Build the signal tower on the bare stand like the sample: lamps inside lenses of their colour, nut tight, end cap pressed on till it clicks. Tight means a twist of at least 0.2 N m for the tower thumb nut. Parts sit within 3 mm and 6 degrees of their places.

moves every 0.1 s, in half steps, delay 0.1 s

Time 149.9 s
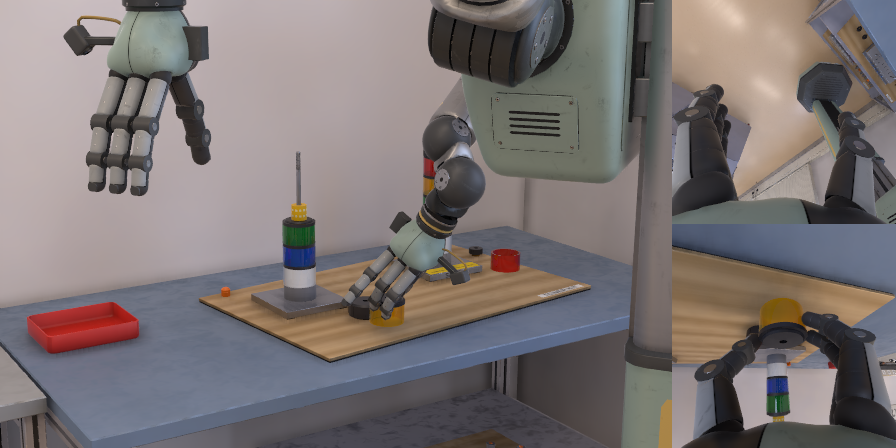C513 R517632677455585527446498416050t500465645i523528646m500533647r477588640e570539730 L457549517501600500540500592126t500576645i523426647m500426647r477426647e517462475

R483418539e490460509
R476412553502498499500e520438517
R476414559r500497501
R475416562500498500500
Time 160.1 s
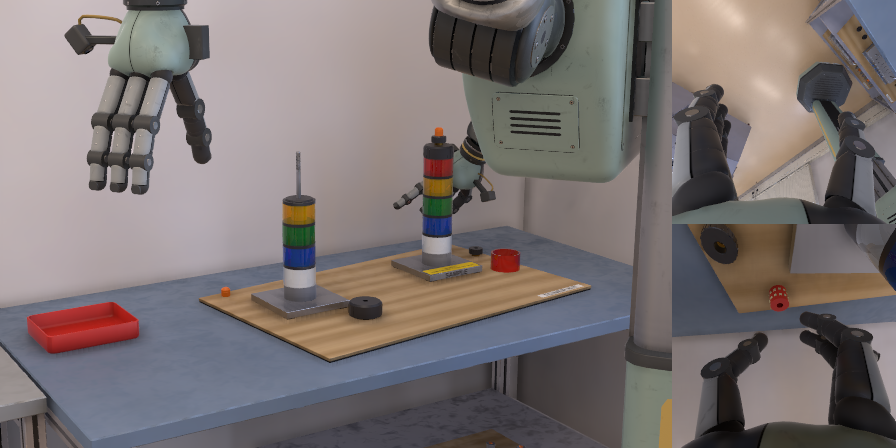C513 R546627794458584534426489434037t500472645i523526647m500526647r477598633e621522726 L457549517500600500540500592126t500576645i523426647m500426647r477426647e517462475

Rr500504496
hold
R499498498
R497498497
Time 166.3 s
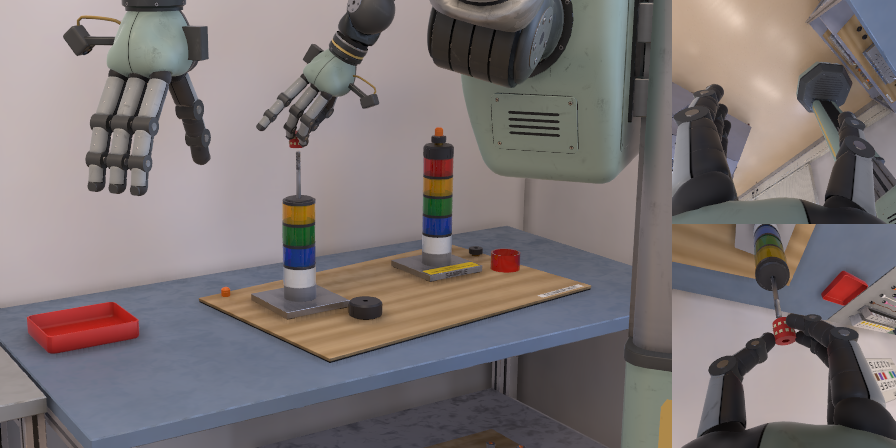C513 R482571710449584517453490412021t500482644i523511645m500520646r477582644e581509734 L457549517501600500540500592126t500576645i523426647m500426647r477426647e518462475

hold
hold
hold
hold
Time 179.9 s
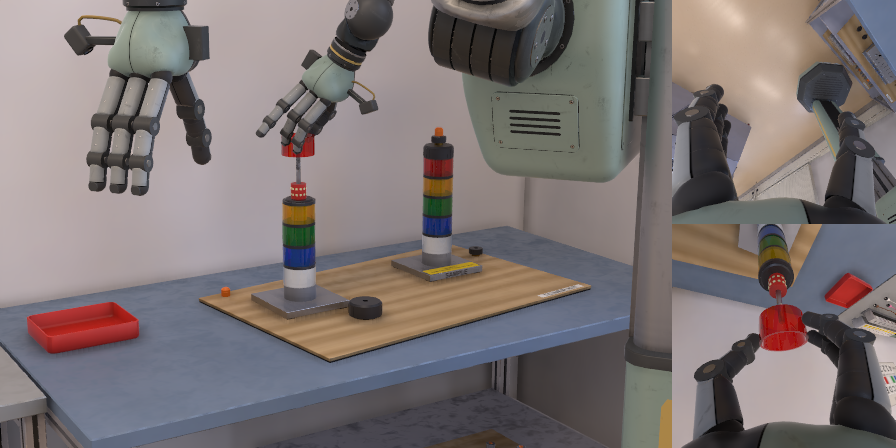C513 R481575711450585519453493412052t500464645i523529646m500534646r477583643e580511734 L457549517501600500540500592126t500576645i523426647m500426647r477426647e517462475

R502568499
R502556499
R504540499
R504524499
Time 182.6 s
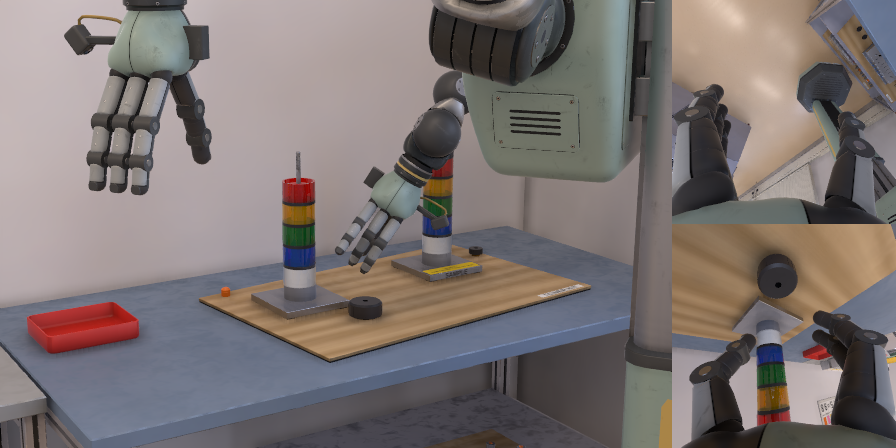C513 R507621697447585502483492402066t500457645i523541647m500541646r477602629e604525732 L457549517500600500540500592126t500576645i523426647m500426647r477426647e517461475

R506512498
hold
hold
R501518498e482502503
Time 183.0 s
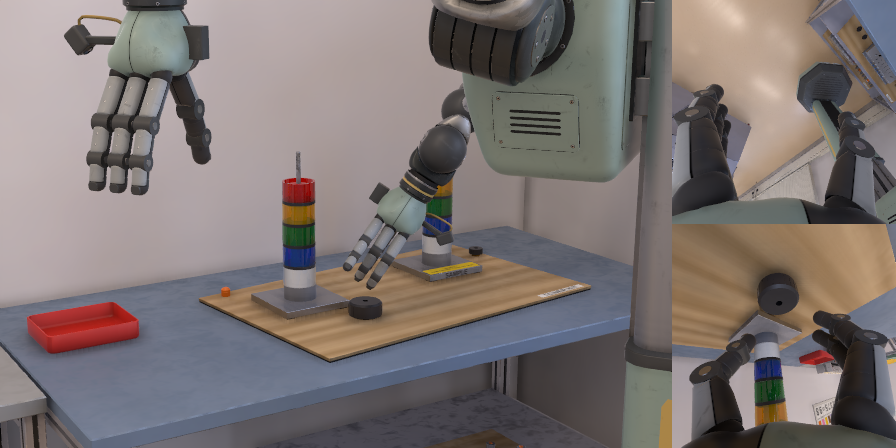C513 R508626696446584500485491401066t500457645i523541647m500541646r477603629e604527731 L457549517501600500540500592126t500576645i523426647m500426647r477426647e517461475

R501540498t500502500i500498500m500498500e474512504
R501550502t500501500i500499500m500499500
R504548499t500504500i500497500m500497500r500499501
R504538499t500501500i500499500m500499500r500500499
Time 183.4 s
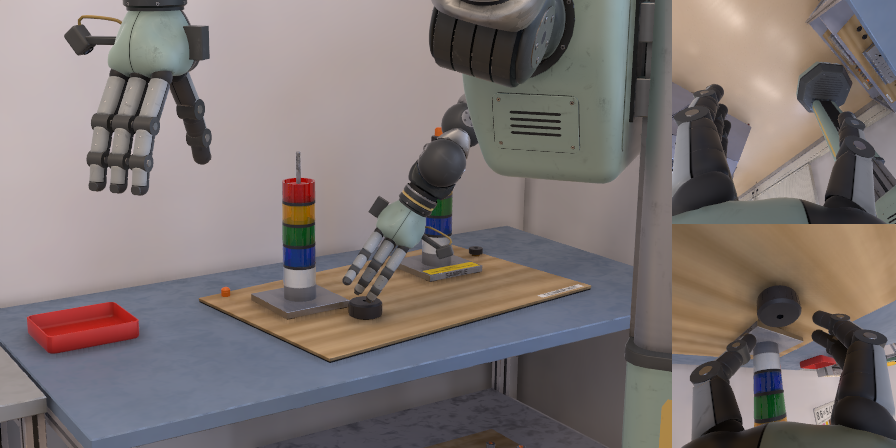C513 R508633696446584500485491401065t500458645i523540647m500540646r477602629e600529732 L457549517501600500540500592126t500576645i523426647m500426647r477426647e517462475

R504526499t500504500i500496500m500495500
R504514499t500505500i500495500m500495500r500501499
R501504498i500495500m500495500
Rt500505500i500495500m500495500
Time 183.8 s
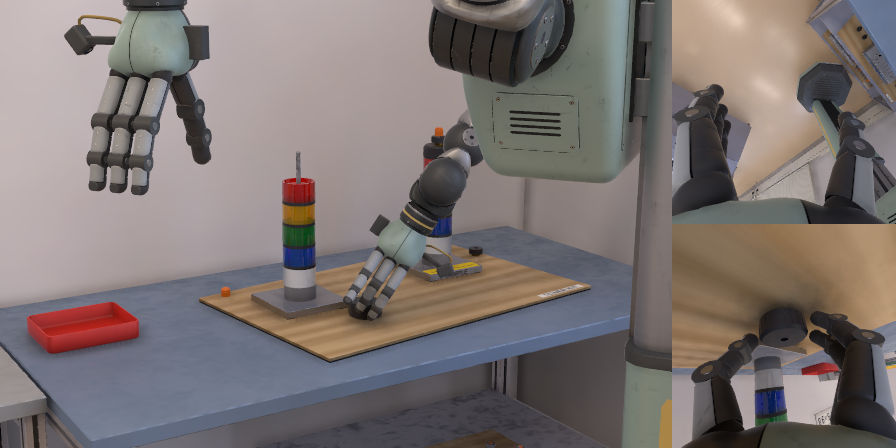C513 R509640696446584500485491401058t500461645i523537647m500537646r477599632e598532732 L457549517500600500540500592126t500576645i523426647m500426647r477426647e517462475

Rt500505500i500495500m500495500
Rt500501500i500495500m500495500
Ri500495500m500501500
Rt500499500i500495500
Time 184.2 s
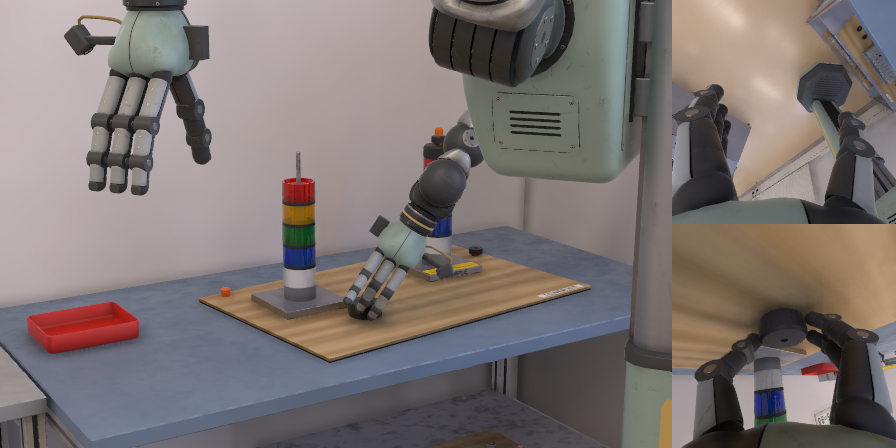C513 R509640696446584500485491401052t500464645i523531647m500534647r477601631e597532732 L457549517501600500540500592126t500576645i523426647m500426647r477426647e517462475

Ri500495500m500501500
Rt500504499i500498499m500497499r500501499
Rt500508499i500497499m500494499r500499501
Rt500511498i500495498m500492499r500495504
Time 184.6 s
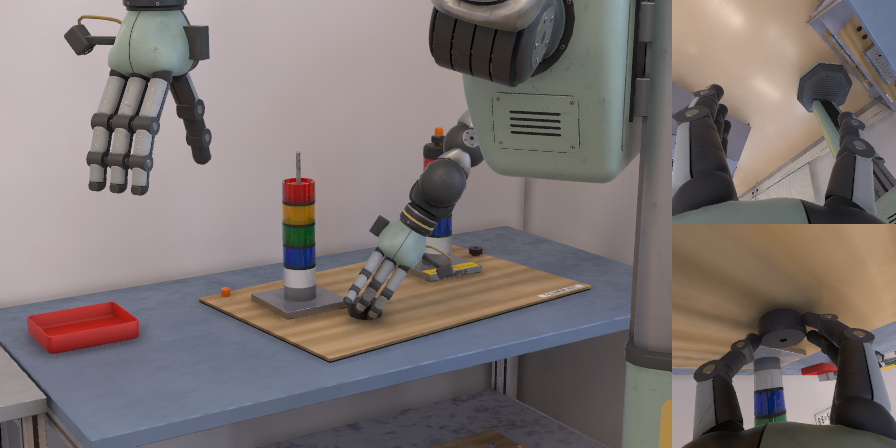C513 R509640696446584500485491401053t500463645i523529647m500534646r477601631e597532732 L457549517501600500540500592126t500576645i523426647m500426647r477426647e517462475

Rr500493506
R502494499i500493498m500493499r500492506
R500466500i500493499r500494505
R497434503m500492499r500494504
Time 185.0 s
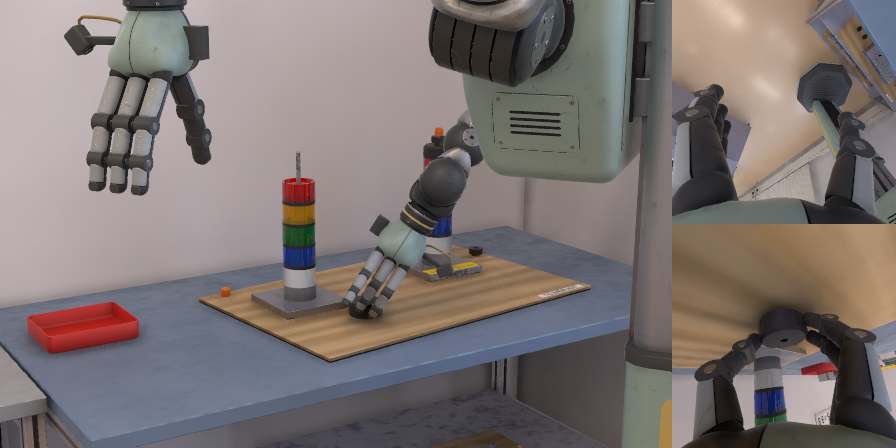C513 R509639696446584500485491401050t500465645i523529646m500533646r477593637e598532732 L457549517501600500540500592126t500576645i523426647m500426647r477426647e517462475

R494410506500504500500r500495503
R488394508500510500500r500497502
R482388510500514500500
R479388513499514498500
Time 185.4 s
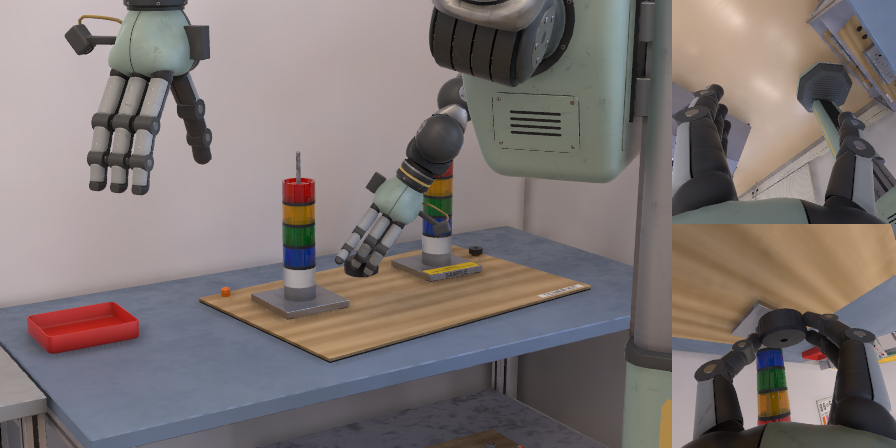C513 R507619697446584503481491402050t500465645i523529647m500533646r477585643e604525732 L457549517500600500540500592126t500576645i523426647m500426647r477426647e517462475

R477390515499516498500
R476388516502518499500
R476390516502518499500
R472390517500518500500e452468508
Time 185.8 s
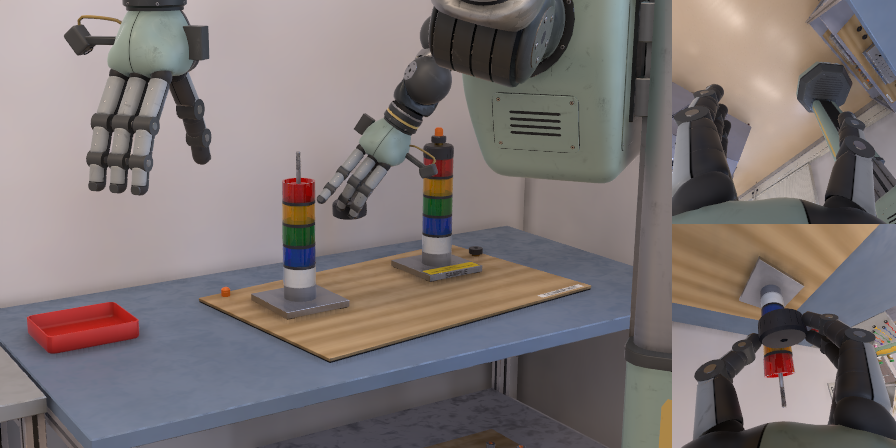C513 R502595700447584509470491405050t500465645i523528647m500533647r477586642e603520732 L457549517501600500540500592126t500576645i523426647m500426647r477426647e517462475

R462392520499518498500
R451400525501518498500
R436422530502516499500
R424446532500514500500
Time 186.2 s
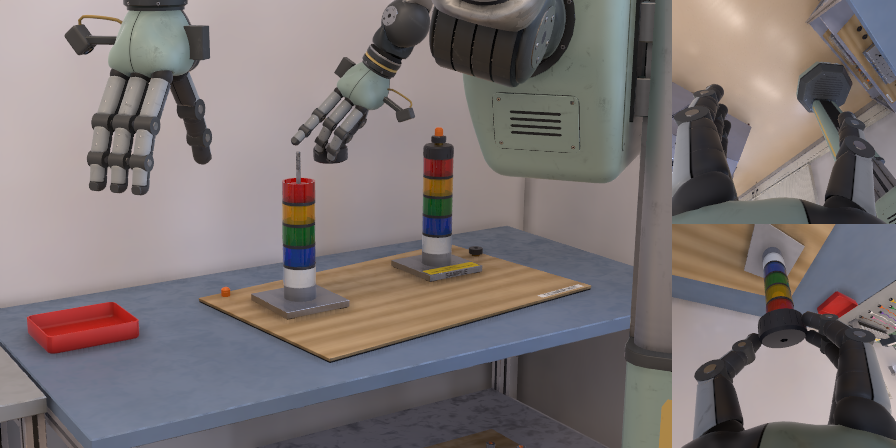C513 R493574705449584516458491410050t500465645i523528647m500533647r477586642e592513734 L457549517500600500540500592126t500576645i523426647m500426647r477426647e517462475

R437480526
R461510516500504500500
R485514507
hold
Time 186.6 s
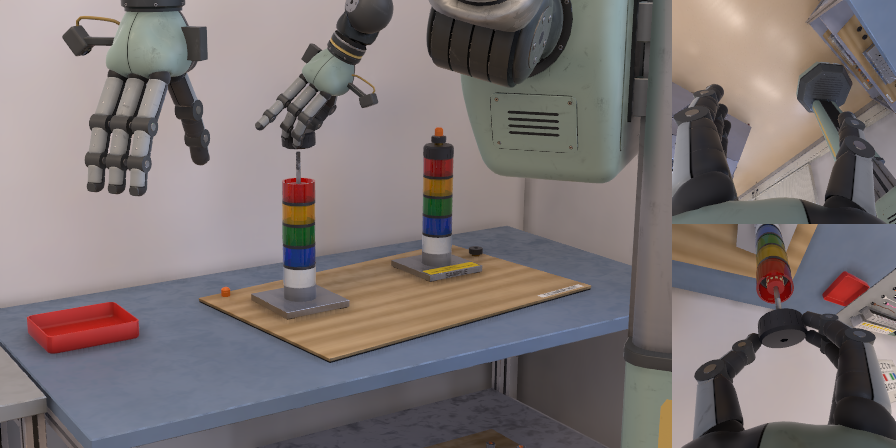C513 R481571710450585518453491412050t500465645i523528647m500533647r477586642e580511734 L456549517501600500540500592126t500576645i523426647m500426647r477426647e517462475

hold
hold
R500500500
R500504500
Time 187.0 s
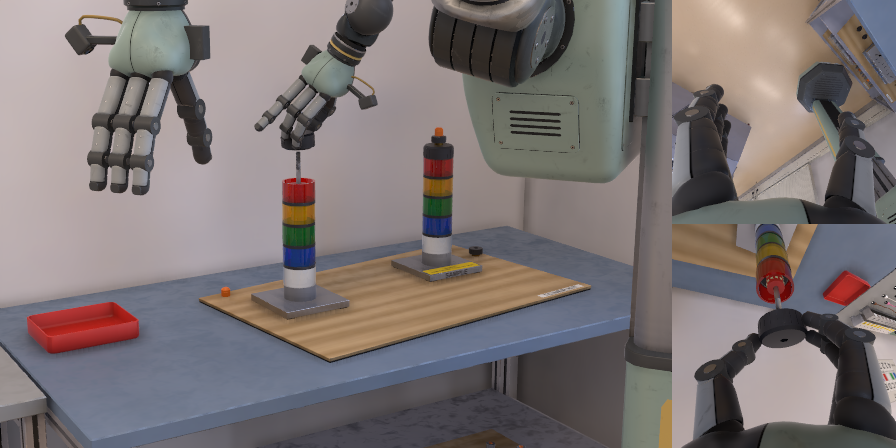C513 R481571710450585518453491412050t500465645i523528647m500533647r477586642e580511734 L457549517500600500540500592126t500576645i523426647m500426647r477426647e517462475

R502506499
R504506499
R504506499
R502506499
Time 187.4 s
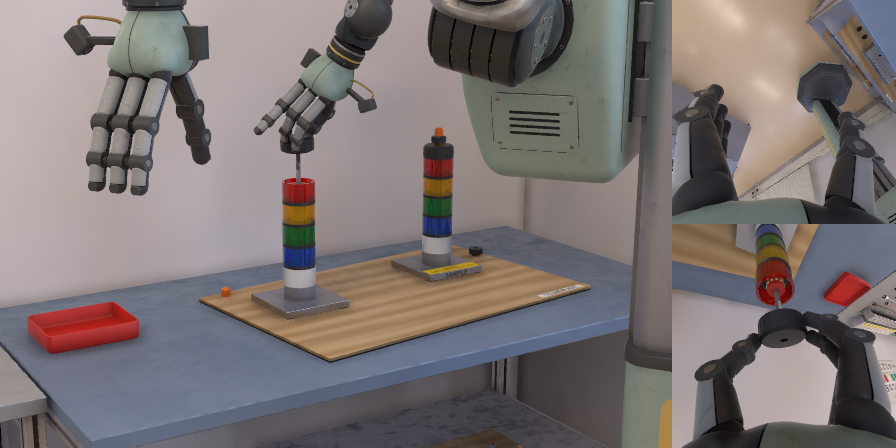C513 R481573710450585518453491412050t500465645i523528647m500533647r477586642e580512734 L457549517501600500540500592126t500576645i523426647m500426647r477426647e517462475

R502504499
R502502499
R502502499
R502504499
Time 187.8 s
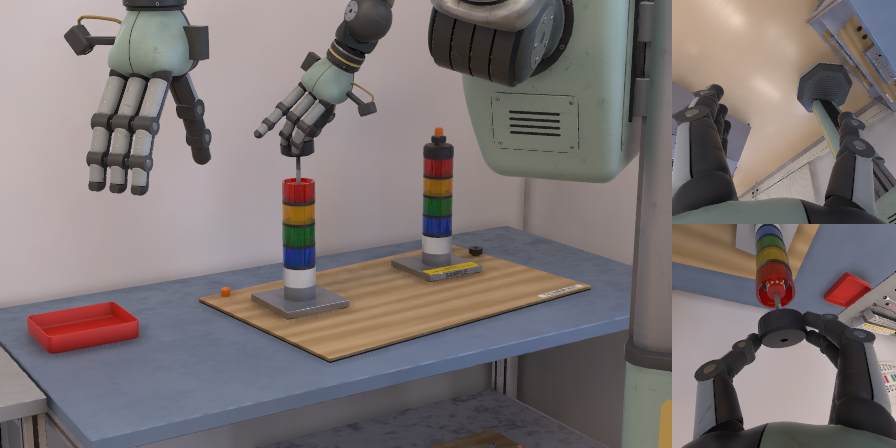C513 R481574710450585518453491412050t500465645i523528647m500533647r477586642e580513734 L457549517501600500540500592126t500576645i523426647m500426647r477426647e517462475

R502504499e496494499
R502504499
R502502499
R504506499
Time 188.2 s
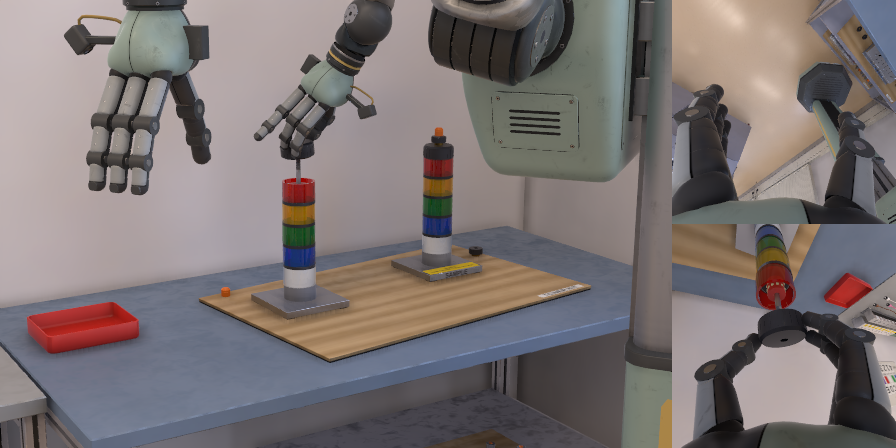C513 R481575710450585518453491412050t500465645i523528647m500532647r477586642e580512734 L457549517500600500540500592126t500576645i523426647m500426647r477426647e517461475

R502508499
hold
R502500499
hold
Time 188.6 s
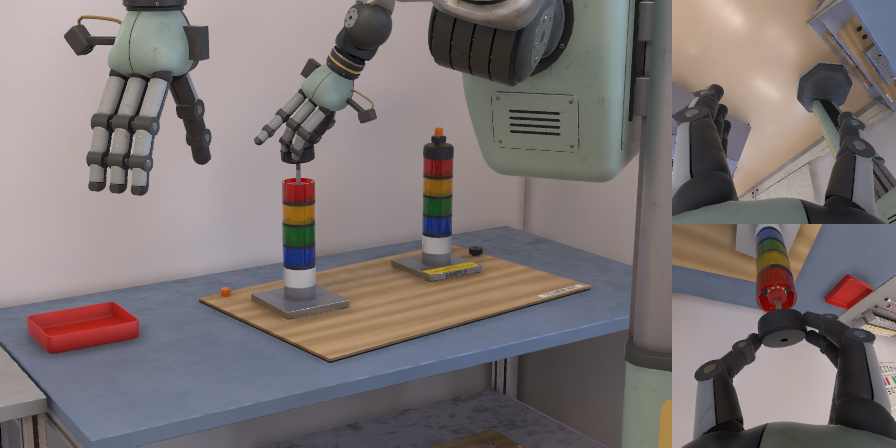C513 R481577711450585518453491412050t500465645i523528647m500532647r477586642e580513734 L457549517501600500540500592126t500576645i523426647m500426647r477426647e517462475

hold
R502514499499500502500
R504530501500500506500
R504538501500500506500
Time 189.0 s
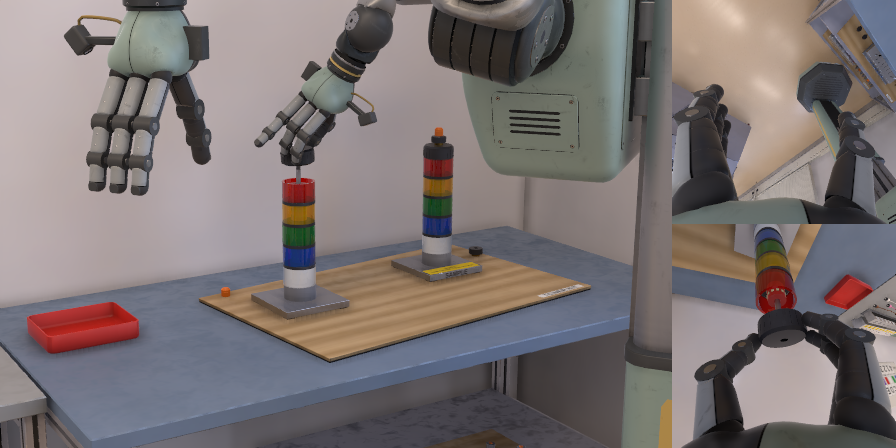C513 R481579710449584518453490412050t500465645i523528647m500532647r477586642e580513734 L457549517501600500540500592126t500576645i523426647m500426647r477426647e517462475

R502534501497500505500
R502528501
R502518499
R502508499
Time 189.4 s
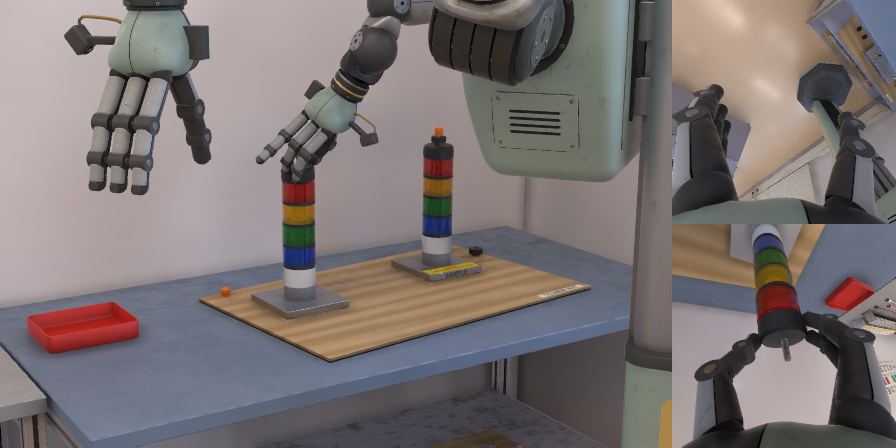C513 R481586711447583517453488412050t500465645i523528647m500532647r477586642e584517734 L457549517501600500540500592126t500576645i523426647m500426647r477426647e517462475

hold
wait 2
R502504499t500504499i500497499m500496499r500501499
Rt500499500i500499500m500499500r500501500
Ri500501500m500501500
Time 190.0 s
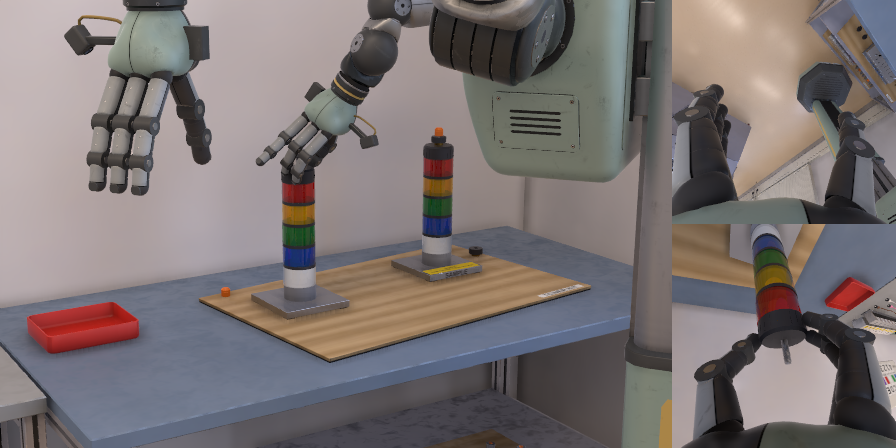C513 R481586711446582517453488412051t500464645i523529646m500533646r477585642e584517734 L457549517500600500540500592126t500576645i523426647m500426647r477426647e517461475

Ri500501500r500501499
Rt500499500i500502500m500501500
Ri500502500m500501500
Rt500495500i500506500m500505500r500503499
R508496498t500490500i500512500m500510500r500509494
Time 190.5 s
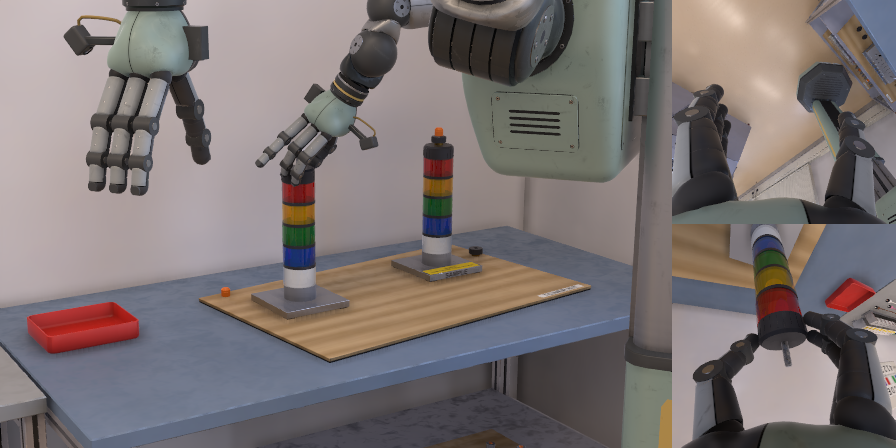C513 R481587711446583517453488412054t500463645i523530647m500534646r477586642e584517734 L457549517501600500540500592126t500576645i523426647m500426647r477426647e517462475

R531480493t500492500m500507500r500511492
R557462495t500496500i500507500r500510493
R568462525499504496500t500500501r500507495
R567470563498508492500t500502500i500498500m500498500r500508493
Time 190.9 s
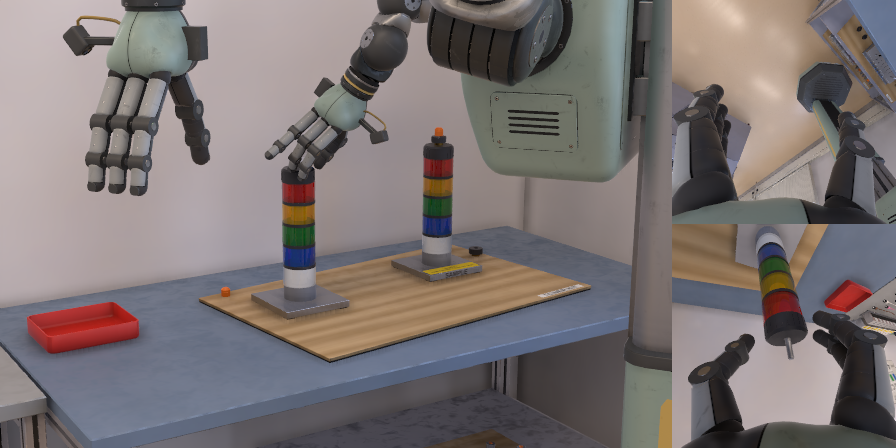C513 R487583710446583517453488412069t500455645i523541647m500542647r477594636e590516734 L457549517501600500540500592126t500576645i523426647m500426647r477426647e517462475

R556482587497512490500t500506500i500494500m500495500
R545490601496512489500t500509500i500491500m500491500
R538494603496512489500t500511500i500489500m500489500
R536494604495514489500t500512500i500494500m500489500
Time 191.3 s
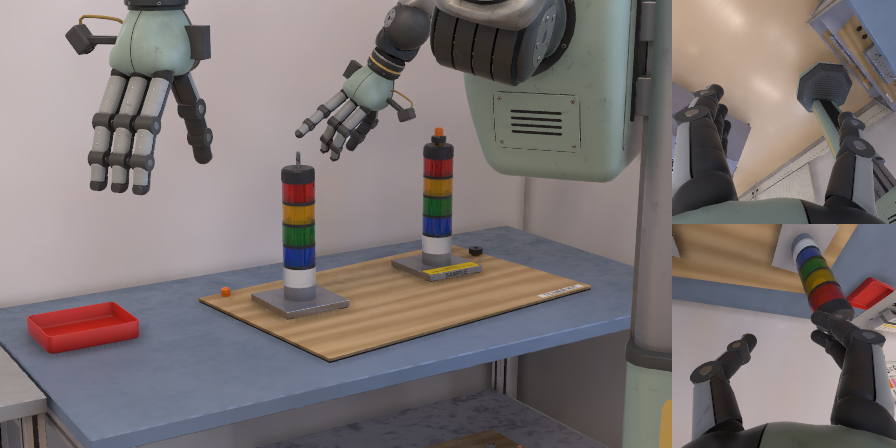C513 R499579727453586519446489416061t500459645i523537647m500538647r477602630e603516732 L457549517500600500540500592126t500576645i523426647m500426647r477426647e517461475

R537494600495516489500t500505500i500495500m500495500
R537494600496516487500t500505500i500496500m500496500
R537494602496514487500i500497500
R536494604494516487500t500506499i500495499m500495499r500496503
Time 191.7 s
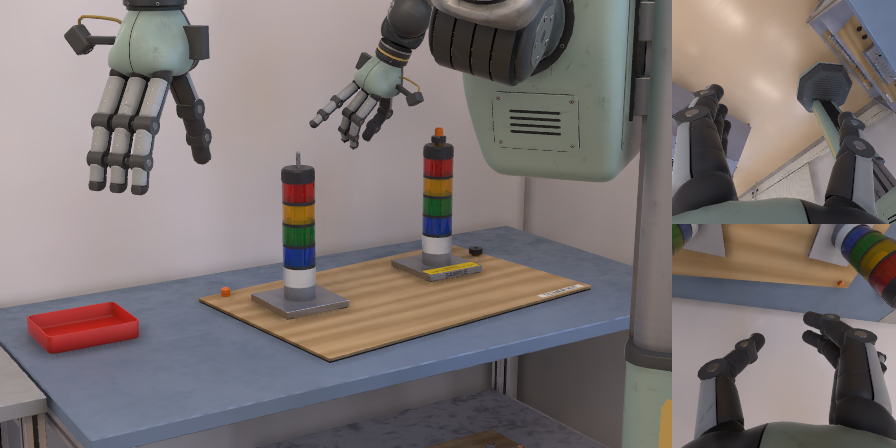C513 R507578749463591520437491423043t500468645i523530647m500529647r477602629e606515732 L457549517500600500540500592126t500576645i523426647m500426647r477426647e517462475

R538496603494518487500t500502500i500499500m500499500r500501500
R539498601494516487500t500503499i500497499m500498499r500500501e464490507 Le498502501
R546508597492516488500t500499500i500501500m500501500r500503498e466490506
R553518586493516490500t500499500e466494504
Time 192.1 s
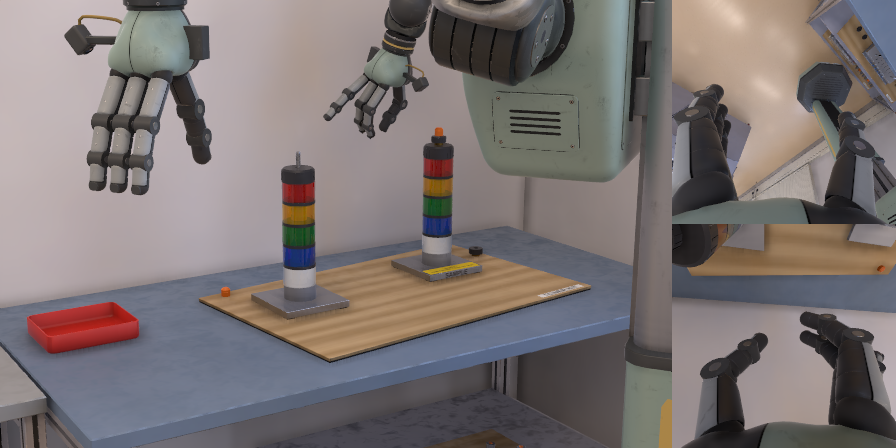C513 R515578772474595518428493431037t500472645i523527646m500526646r477602630e601514733 L457549517500600500540500592126t500576645i523426647m500426647r477426647e517462475

R565538568492518488500
R571552554494518487500
R575568534492516488500
R574576515493516490500
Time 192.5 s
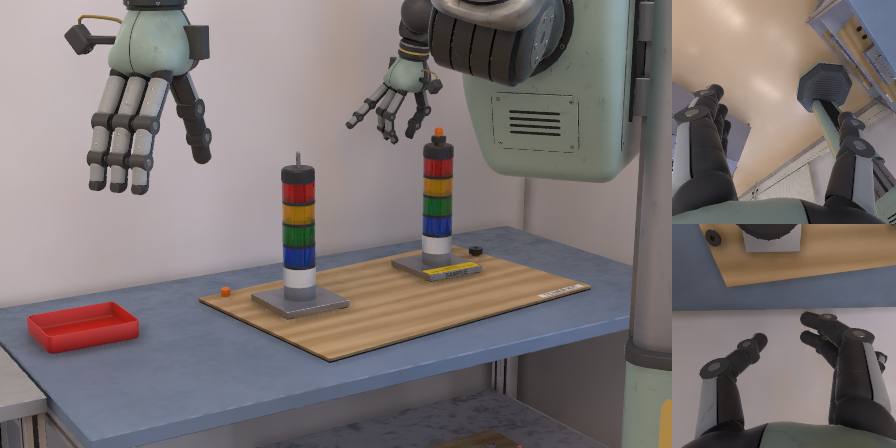C513 R528586788485598514419495441038t500471645i523527646m500527646r477603629e596515733 L457549517500600500540500592126t500576645i523426647m500426647r477426647e517462475

R576580504493516490500
R575580500491516492500
R573578499491514492500
R573580499491514492500
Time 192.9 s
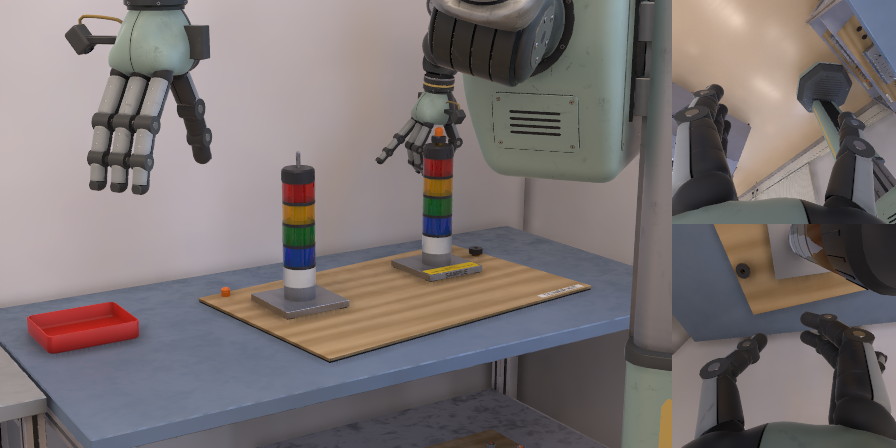C513 R544603790493599508413498451038t500471645i523527646m500527646r477603629e599518733 L457549517500600500540500592126t500576645i523426647m500426647r477426647e517462475

R569578500492514494500
R566576499492512494500
R554568498494508495500
R533552498498506499500
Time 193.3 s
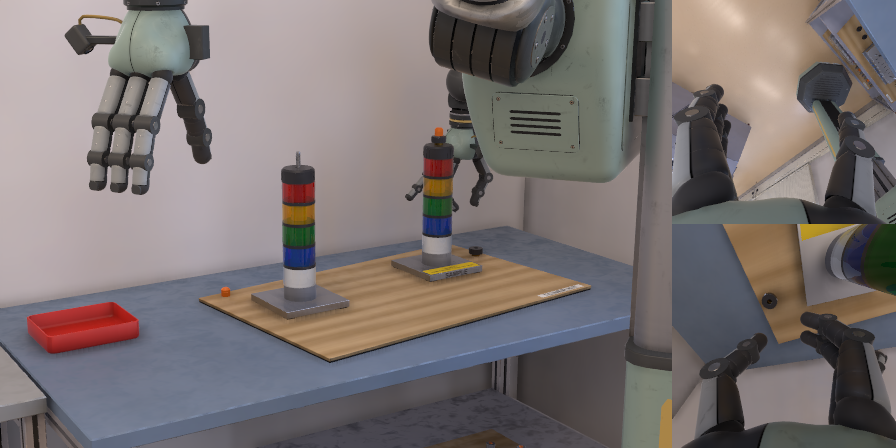C513 R559621790499600502408500461038t500471645i523527646m500527646r477603629e600522733 L457549517500600500540500592126t500576645i523426647m500426647r477426647e517462475

R518528497
R506506498500500500500
R501496498
hold
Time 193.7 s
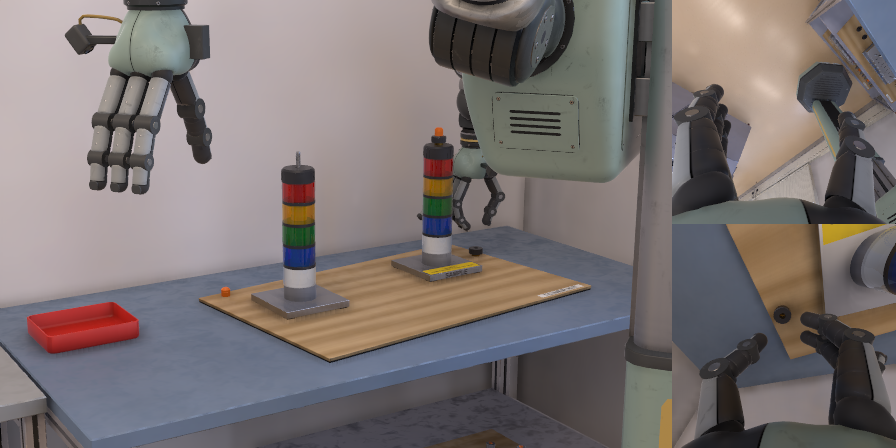C513 R564629790500600500407500463038t500471645i523527646m500527646r477603629e599525733 L457549517500600500540500592126t500576645i523426647m500426647r477426647e517462475

R501500498
R503518497
R503538495t500501500i500499500m500499500
R503546495t500504500i500496500m500496500
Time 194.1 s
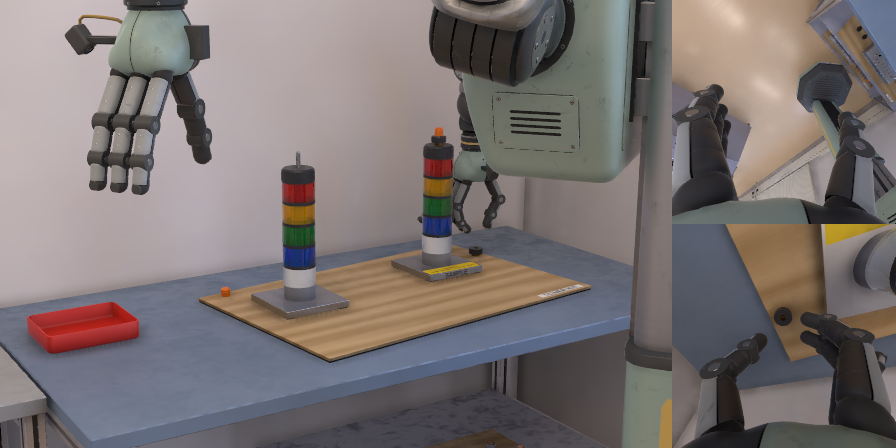C513 R564631790500600500407500463038t500471645i523527646m500527646r477603629e598525733 L457549517500600500540500592126t500576645i523426647m500426647r477426647e517462475

R503544497
R503538497t500501500i500500501m500500501
R501526498t500504499i500498500m500498500r500498501
R501512498t500501500i500499500m500499500r500499500
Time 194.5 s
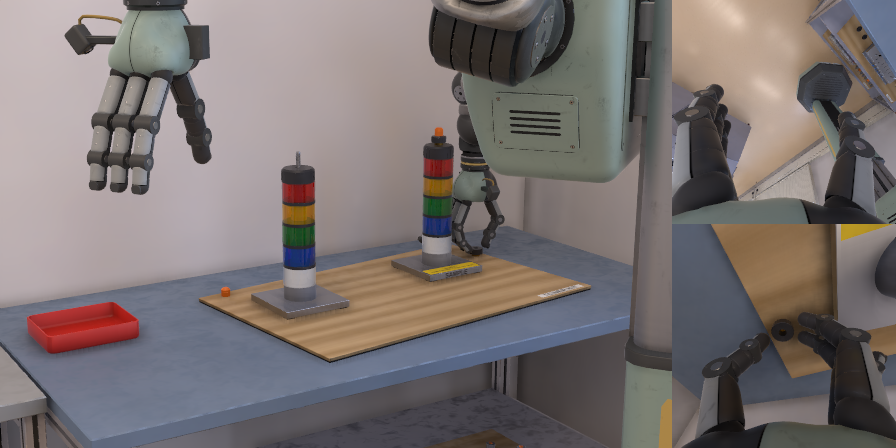C513 R564641790500600500407500463033t500474645i523525647m500524647r477603629e594530733 L457549517500600500540500592126t500576645i523426647m500426647r477426647e517462475

hold
R501498498t500504499i500496499m500496499r500498502
Rt500502500i500497500m500497500r500501499
Rt500504500i500496500m500496500
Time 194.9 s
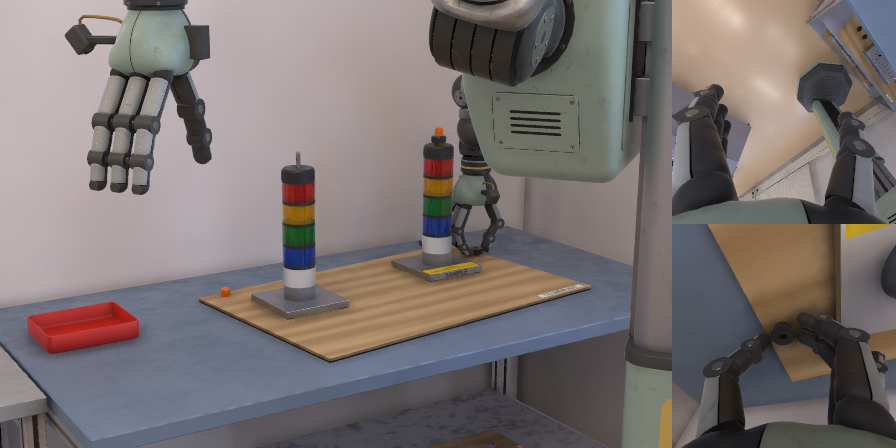C513 R564642790500600500407500463028t500476644i523522646m500522646r477601630e594531733 L457549517500600500540500592126t500576645i523426647m500426647r477426647e517462475

Rt500503501i500496501m500497501
Rt500503501i500496501m500496501
Rt500504500i500495500m500496500r500501500
Rt500499500i500494500m500500499
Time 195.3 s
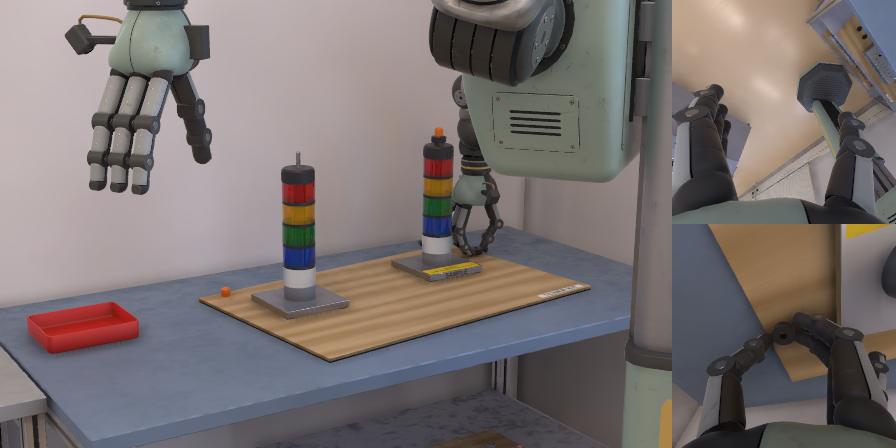C513 R564642790500600500407500463023t500479645i523518647m500519647r477602629e594531733 L457549517500600500540500592126t500576645i523426647m500426647r477426647e517462475

Ri500494500
Ri500495500
Ri500494500
Ri500494500m500501501
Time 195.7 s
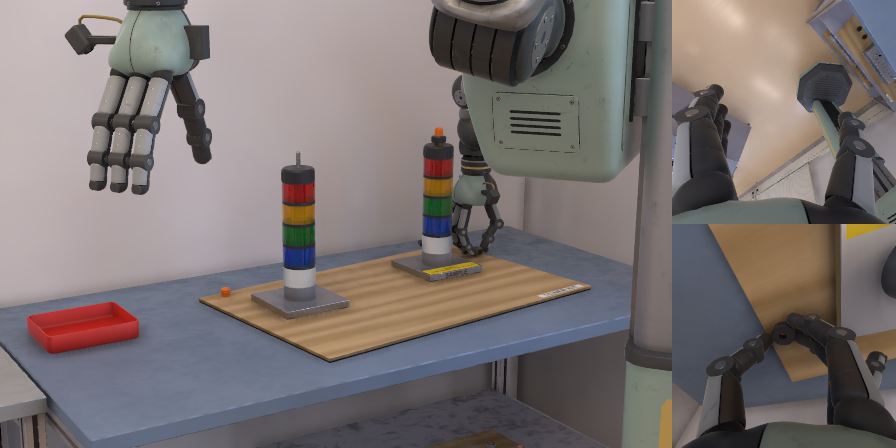C513 R564642790500600500407500463024t500478645i523512647m500520646r477603629e594531733 L457549517500600500540500592126t500576645i523426647m500426647r477426647e517462475

Ri500494500
Rt500501500i500499499
Rt500505499i500497498m500496499r500499501
Rt500507498i500497498m500495498r500495504
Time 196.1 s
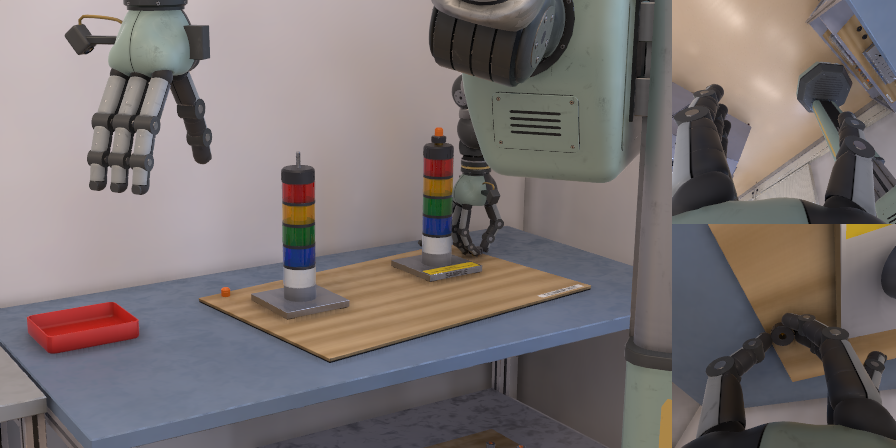C513 R564642790500600500407500463025t500478645i523507647m500521647r477603629e594531733 L457549517500600500540500592126t500576645i523426647m500426647r477426647e517462475

Rt500504499i500498499m500497499r500494505
Rt500503499i500498499
Rt500504499i500497499m500497499r500494505
Rm500496499r500494505
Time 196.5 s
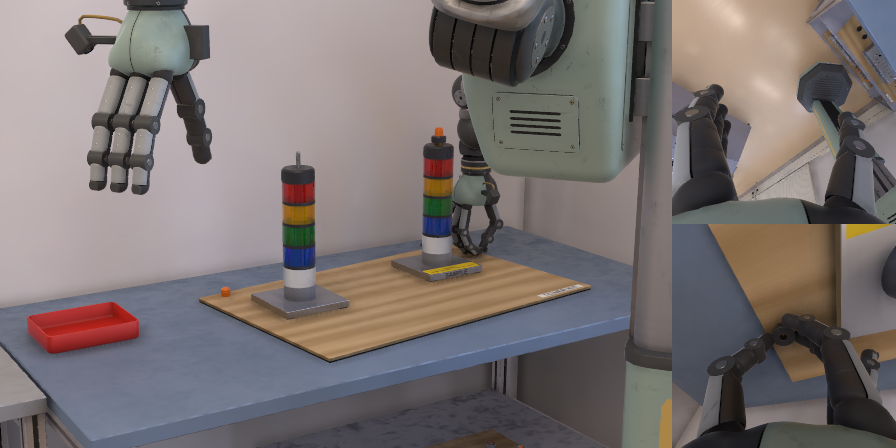C513 R564642790500600500407500463022t500480645i523507646m500519646r477597634e594531733 L457549517500600500540500592126t500576645i523426647m500426647r477426647e517462475

Rr500494504
Rt500505499i500497499r500497502
hold
Ri500496499m500495499r500496502
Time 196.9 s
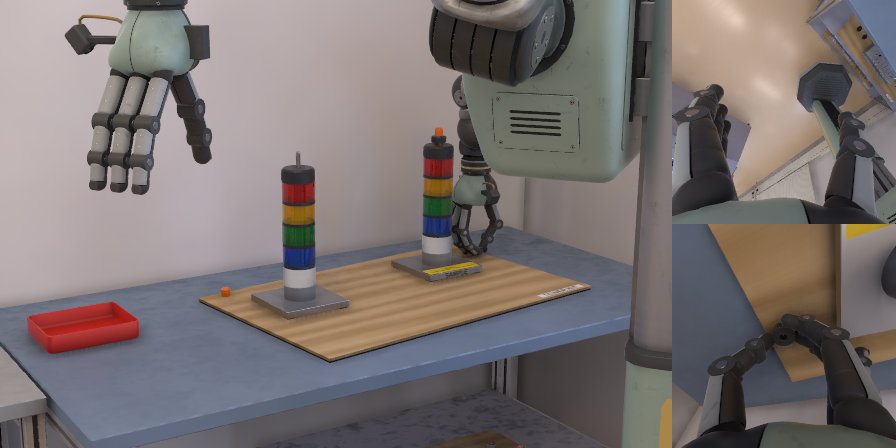C513 R564642790500600500407500463021t500480645i523506646m500519646r477591638e594531733 L457549517500600500540500592126t500576645i523426647m500426647r477426647e517462475

Rr500495503
Rt500505498r500495503
Ri500496498r500494503
Rt500506498m500495498
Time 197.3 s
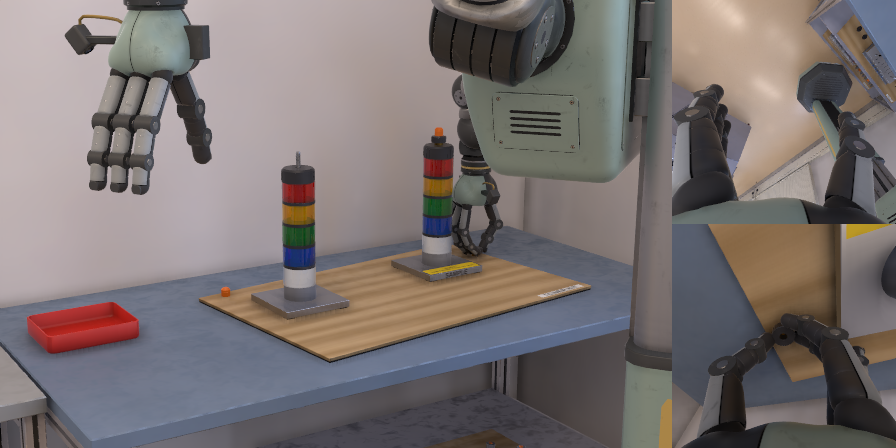C513 R564642790500600500407500463021t500480645i523506646m500519647r477586641e594531733 L457549517500600500540500592126t500576645i523426647m500426647r477426647e517462475

Rr500495502
R497480497m500494498r500495502
R493450498r500496502
R483424499500496500500t500506498i500496498e510464505
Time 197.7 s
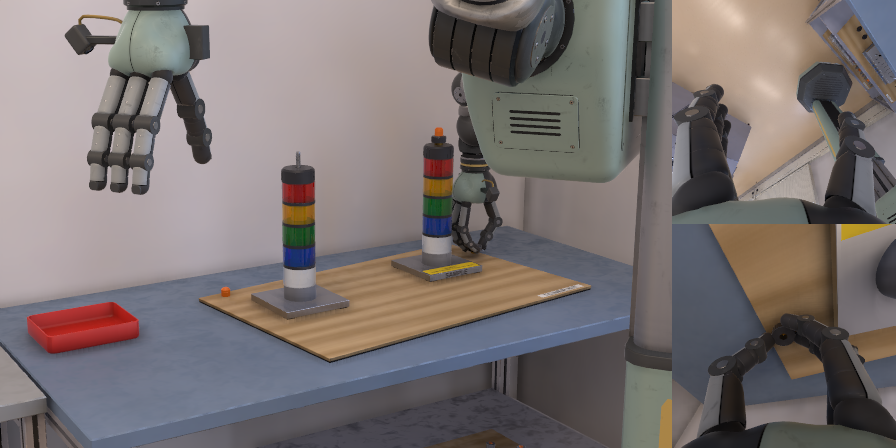C513 R564639790500600500407500463020t500481645i523506646m500519646r477580644e594530733 L457549517501600500540500592126t500576645i523426647m500426647r477426647e517462475

R466410500500488500500r500498501
R449404503500482500500
R439408504499480498500
R432410504499476498500t500507498
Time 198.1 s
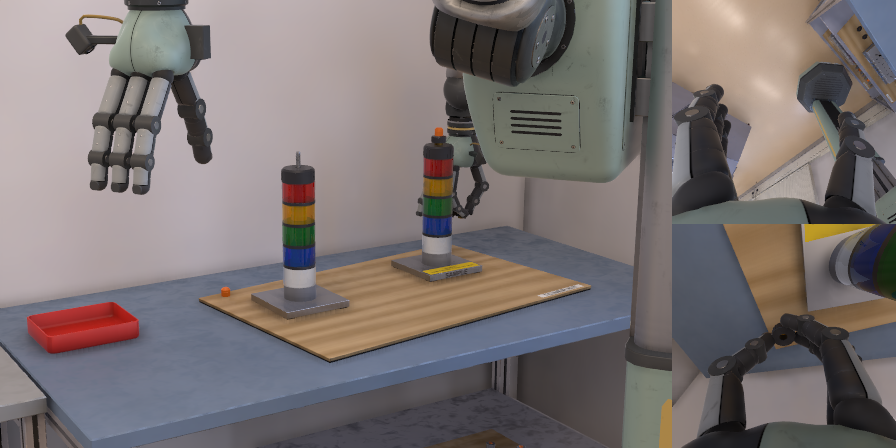C513 R556620790500600500411500454020t500481644i523506646m500519646r477578645e596523733 L457549517500600500540500592126t500576645i523426647m500426647r477426647e517462475

R430412505500474500500
R432414504500474500500e436460503
R432414504500474500500e422448499 Le496496501
R431414500500474500500e420442491
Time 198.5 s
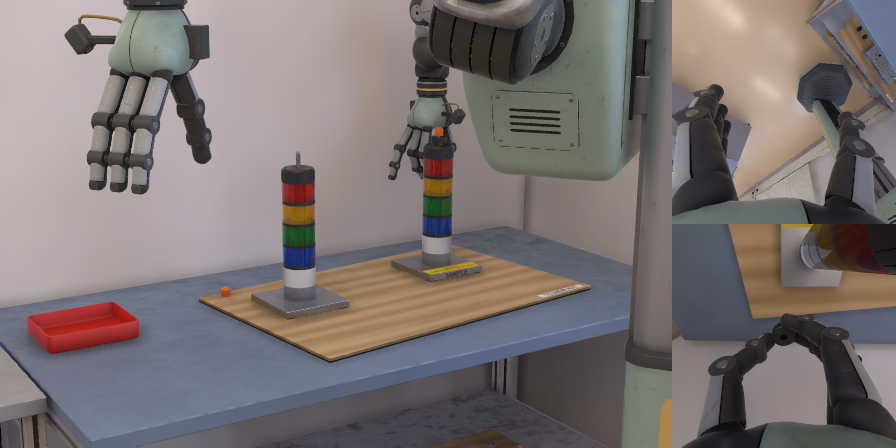C513 R541602792500600500422500438020t500481644i523506646m500519646r477578645e585517734 L457549517500600500540500592126t500576645i523426647m500426647r477426647e517461475

R427414495500472500500e414448486
R428416482500470500500e430448484
R426426462500470500500e449448484
R432440443501470498500e477452486
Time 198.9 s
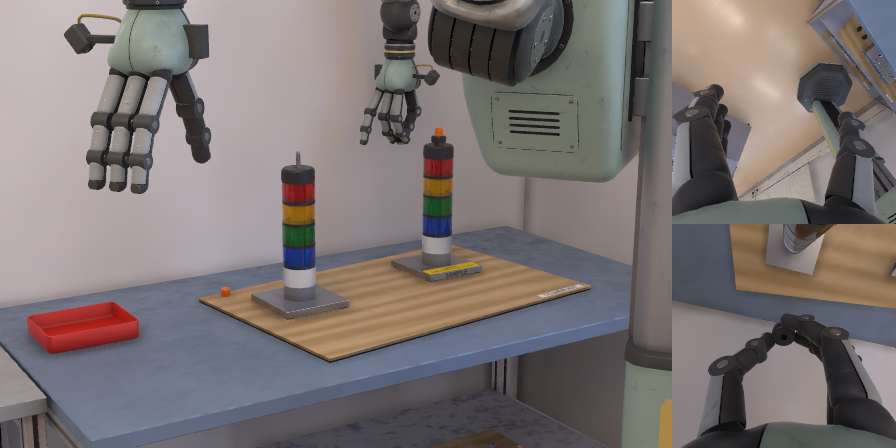C513 R525584790499600500437499422020t500481644i523506646m500519646r477578645e569505732 L457549517501600500540500592126t500576645i523426647m500426647r477426647e517461475

R435454426500470500500e493456490
R442468411500470500500e505468494
R450480404500470500500e510478497
R451484402498468501500e505482496
